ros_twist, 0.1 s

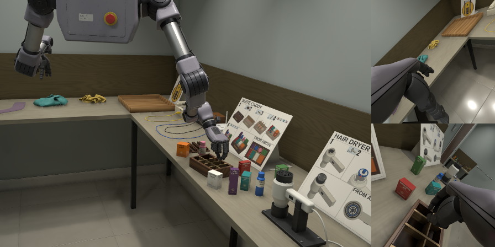R 57 -515 89, -7 -6 -100, -83 -56 9, 9, tips 15 35 124, 22 59 125, 5 59 125, -11 41 65, -27 38 58. L 592 425 327, 0 0 -100, -100 0 0, 96, tips 15 12 123, 26 -105 124, 5 -106 125, -16 -106 122, -40 -102 103. Base. Camera -1449 -273 668, 96 -5 -28, -4 -100 5

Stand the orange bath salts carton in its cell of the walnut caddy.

right_twist: {linear: {x: 0.010, y: 0.015, z: 0.012}, angular: {x: -0.01, y: 0.00, z: 0.08}}
right_gripper: {position: 0.012}
right_thumb: {thumb_x: -0.001, thumb_y: -0.030, thumb_z: 0.006}
right_index: {index_x: -0.001, index_y: 0.022, index_z: 0.001}
right_middle: {middle_x: 0.000, middle_y: 0.024, middle_z: 0.007}
right_ring: {ring_x: 0.000, ring_y: 0.000, ring_z: 0.000}
right_little: {little_x: 0.003, little_y: 0.000, little_z: 0.009}
left_twist: {linear: {x: 0.000, y: 0.000, z: 0.000}, angular: {x: 0.00, y: 0.00, z: 0.00}}
left_gripper: {position: 0.096}
left_thumb: {thumb_x: 0.000, thumb_y: 0.000, thumb_z: 0.000}
left_index: {index_x: 0.000, index_y: 0.000, index_z: 0.000}
left_middle: {middle_x: 0.000, middle_y: 0.000, middle_z: 0.000}
left_ring: {ring_x: 0.000, ring_y: 0.000, ring_z: 0.000}
left_little: {little_x: 0.000, little_y: 0.000, little_z: 0.000}
cmd_vel: {linear: {x: 0.000, y: 0.000}, angular: {z: 0.00}}
